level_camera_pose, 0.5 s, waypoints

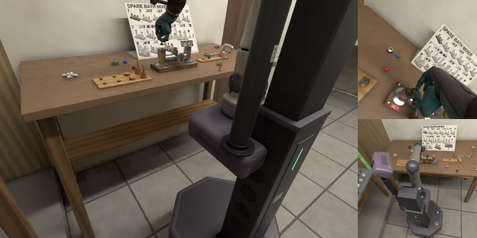R -67 185 946, 0 100 0, -56 0 83, 0, tips 17 36 106, 19 52 108, 7 44 65, -10 43 57, -22 42 52. Base. Camera 1151, 3 53 85, 100 -5 0
R483546487500600500444500583000t500500500i500500500m500500500r500500500l500500500 B500500500

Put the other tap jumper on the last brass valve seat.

R483547487500600501444500583000t501504498i501496497m500500501
